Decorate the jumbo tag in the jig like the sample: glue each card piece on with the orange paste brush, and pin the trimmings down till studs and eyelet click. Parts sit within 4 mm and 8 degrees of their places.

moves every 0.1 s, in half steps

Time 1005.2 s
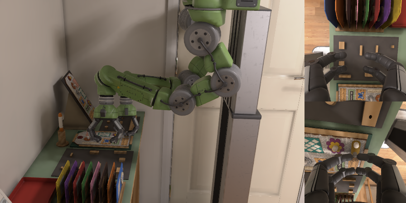C520 R474668593502597474600500509009t519487631i518512631m482509630r482491630e547613629 L457648537499595469400500504037t518527630i518474631m482474631r482526631e531601534

R504476523t500495500i500505500m500508501r500492501
R505486548500502500500t500497500i500504499
R509496574500506500500
R512500591500508500500
R516500600500506500500m500501500
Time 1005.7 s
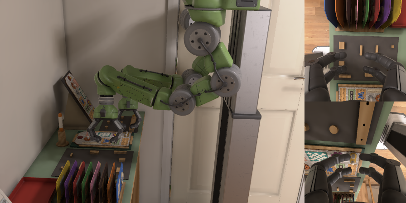C520 R475665606501596473600500506018t519483631i518517631m482516631r482484631e551612630 L457648537499595469400500504037t518527630i518474631m482474631r482526631e531601534

R513500604502506499500
R510502603502508499500
R510502603502508499500
R512502602503506501500
R511500601503506501500
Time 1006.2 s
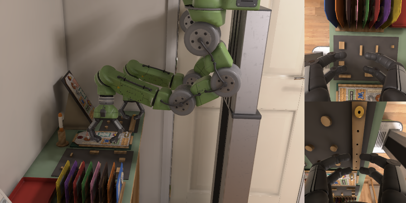C520 R478665633500596473600500500019t519483631i518517631m482517631r482483631e552612628 L457648537499595469400500504037t518527630i518474631m482474631r482526631e531601534

R511502589502506499500
R509502574502506499500
R506510550
R503514533
R503510517
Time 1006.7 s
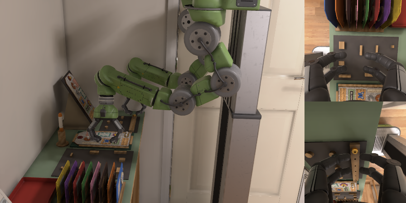C520 R480668650499596473600500496019t519483631i518517631m482517631r482483631e548613629 L457648537499595469400500504037t518527630i518474631m482474631r482526631e531601534

hold
hold
hold
R502500499
hold
